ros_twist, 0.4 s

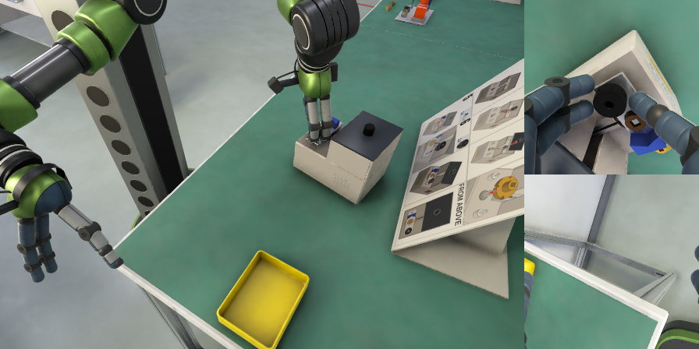R 161 -571 95, 42 -42 -80, -90 -13 -41, 126, tips 0 -75 146, 12 74 147, -12 74 147. L 464 -203 114, 16 -10 -98, -35 92 -15, 28, tips 0 23 145, 12 -22 146, -12 -22 146. Base. Camera 479 -710 522, -16 65 -74, 97 24 0

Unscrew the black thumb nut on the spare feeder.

right_twist: {linear: {x: -0.001, y: 0.001, z: 0.000}, angular: {x: 0.00, y: 0.00, z: 0.00}}
right_gripper: {position: 0.126}
right_thumb: {thumb_x: 0.000, thumb_y: 0.000, thumb_z: 0.000}
right_index: {index_x: 0.000, index_y: 0.000, index_z: 0.000}
right_middle: {middle_x: 0.000, middle_y: 0.000, middle_z: 0.000}
left_twist: {linear: {x: 0.004, y: -0.001, z: 0.001}, angular: {x: 0.32, y: -0.16, z: -1.90}}
left_gripper: {position: 0.027}
left_thumb: {thumb_x: 0.000, thumb_y: 0.000, thumb_z: 0.000}
left_index: {index_x: 0.000, index_y: 0.000, index_z: 0.000}
left_middle: {middle_x: 0.000, middle_y: 0.000, middle_z: 0.000}
cmd_vel: {linear: {x: 0.000, y: 0.000}, angular: {z: 0.000}}
